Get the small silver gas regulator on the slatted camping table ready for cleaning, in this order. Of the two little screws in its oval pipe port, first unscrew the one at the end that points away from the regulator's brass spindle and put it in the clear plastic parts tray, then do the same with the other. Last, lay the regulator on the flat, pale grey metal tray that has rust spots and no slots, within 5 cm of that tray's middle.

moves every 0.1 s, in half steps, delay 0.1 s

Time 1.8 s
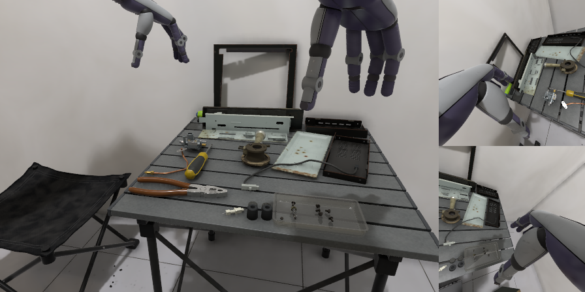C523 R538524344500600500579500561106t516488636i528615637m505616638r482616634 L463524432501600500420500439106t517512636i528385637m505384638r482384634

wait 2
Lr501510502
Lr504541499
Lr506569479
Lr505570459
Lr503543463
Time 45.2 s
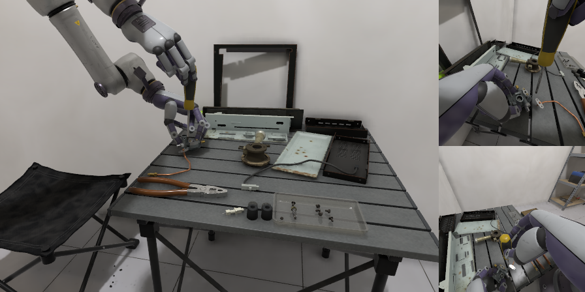C523 R479530411539588527558500418016t516535637i524573638m506562638r489530586 L478574425519579441405500469030t517471636i524427637m506421637r489472570

R499478484509484495500 Li501503499
R497488479512474492500 Li501504499
R497498470516464491500 Lt496478494i501504500
R502504466516456491500 Lt496477493i501505499m500519492
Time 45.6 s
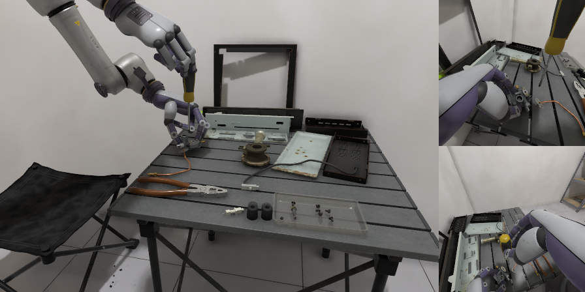C523 R479526408538583540570503428016t516535637i524573638m506562638r489530586 L478574425519579441405500469031t517471636i524427637m506421637r489472570

R504504469513450491500 Li501505499
R508504479506446492500 Lt496478493i501505499m500519493
R513502485502446493500 Lt496479494i501504499m500518493
R520502492497446494500 Li501504499
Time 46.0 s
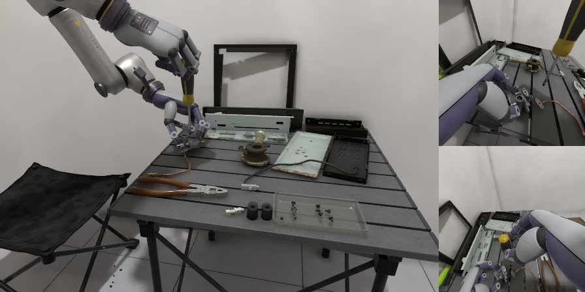C523 R480527404523577559592502461016t516535637i524573638m505562638r489530586 L478574425519579441405500469030t517471636i524427637m506421637r489472570

R522502494497444494500 Lt496480494i501504499
R523502495497444494500 Li501504499
R520500495499444493500 Li501504499
R521500497499444493500 Lt496479494i501504499
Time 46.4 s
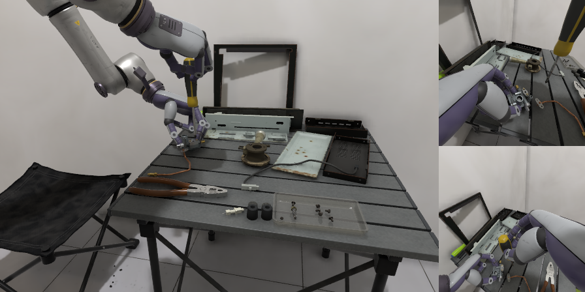C523 R483527402499578563600498503016t516535637i524573638m506562638r489530586 L478574425519579441405500469031t517471636i524427637m506421637r489472570

R520502498499444493500i500498500m500506500 Li501504500
R521502500499444493500t500499500i500496500m500507500r500501503 Li501504500
R523500501499444493500 Li501504499
R524500502499444493500 Lt496480494i501504499
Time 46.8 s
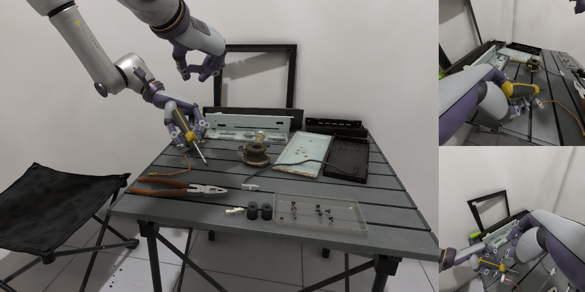C523 R486527402477579556590494544017t516535637i524570638m505567638r489530587 L478574425519579441405500469030t517471636i524427637m506421637r489472570

R522500504500444494500 Lt496481494i501503499m500517493
R522500504500446494500 Li501503499
R522500504500448494500 Li501503499
R520500504499452496500 Lt496479494i501504499m500518493
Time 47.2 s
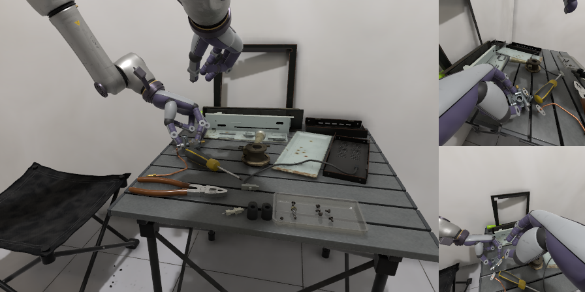C523 R490528402460581542564492577018t516535637i524569638m505569638r489531588 L478574425519579441405500469031t517471636i524427637m506421637r489472570

R518500505499456496500 Lt497477493i501505499m500519493
R517500506500460494500 Li501506499m500519492
R515500505502464496500 Lt497476492i501506499
R514500506500468497500 Lt497476493i501506499
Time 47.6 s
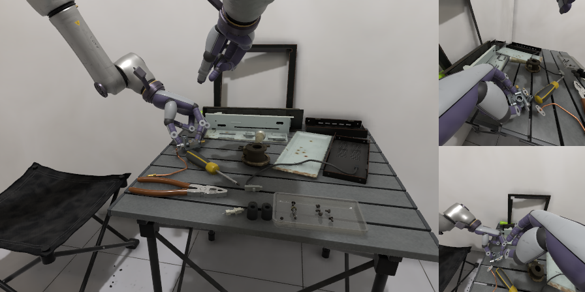C523 R492528402451583526535491593018t516535637i524569638m506569638r489531588 L478574425519579442405500469030t517471636i524427637m506421637r489472570

R514500506500470497500 Lt497477493i501505499
R511500506502470496500 Li501505499
R510500505503470497500 Lt496478493i501505499m500519493
R508500506502470496500 Li501504499m500518493
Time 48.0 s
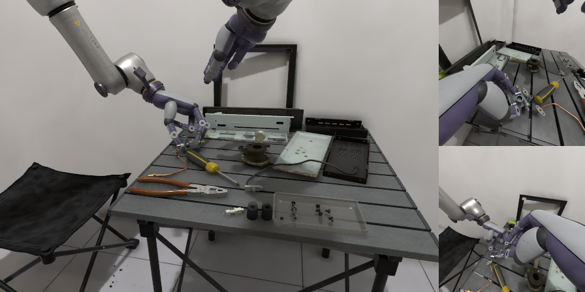C523 R494528402449585514512491599018t516535637i524569638m506569638r489531588 L478574425519579441405500469030t517471636i524427637m506421637r489472570

R506506503503468494500 Lt496479494i501504499
R503510500506466489500 Li501504499
R499516496511464485500 Li501504499
R494518497514462482500 Li501504499
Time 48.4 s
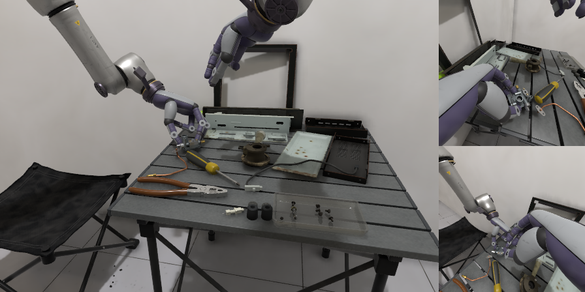C523 R495530402453588504486489598018t516535637i524569638m506569638r489531588 L478574425519579442405500469030t517471636i524427637m505421637r489472570

R493520495515462481500 Li501504499
R493522495515462481500 Li501504499
R495522494514462479500 Li501504499
R493522493514462479500 Li501504499
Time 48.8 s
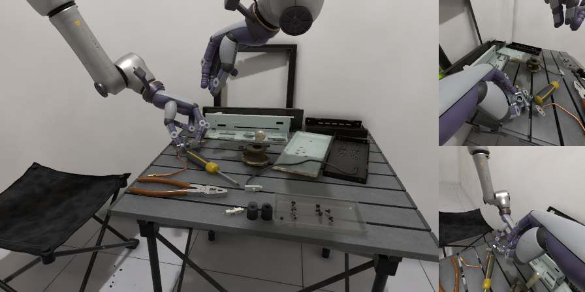C523 R494535400466594502456483588018t516535637i524569638m505569638r489531588 L478574425519579441405500469031t517471636i524427637m505421637r489472570

R492520494515464481500 Lt497478493i501504499
R492522494516466480500 Li501505499
R492522494515464478500 Li501505499
R493522493514462479500 Lt497477493i501505499m500519493
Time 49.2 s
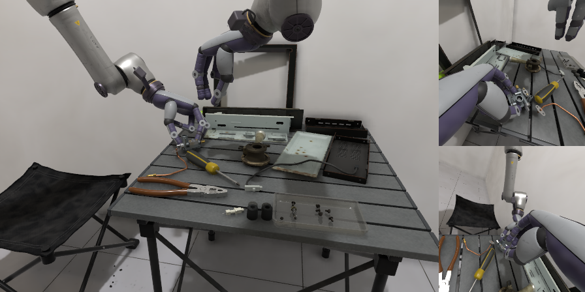C523 R493539399481598506431482571018t516535637i524569638m505569638r489531588 L478574425519579441405500469030t517471636i524427637m505421637r489472570

R493522493514462479500 Li501505499
R493520493512466481500 Li501505499
R495514494511474485500 Li501505499
R499510496506482492500 Li501505499
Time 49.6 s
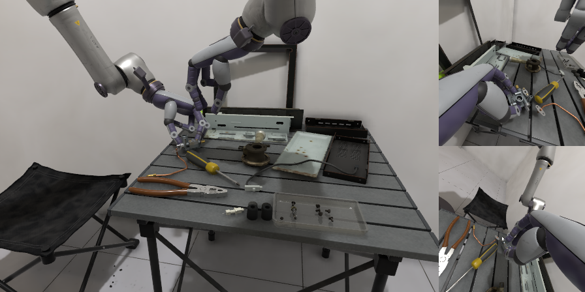C523 R492544398494599513413488548018t516535637i524569638m505569638r489531588 L478574425519579441405500469030t517471636i524427637m506421637r489472570

R499504499502492496500 Li501505499
Li501505499
Li501505499
Lt497478493i501505499
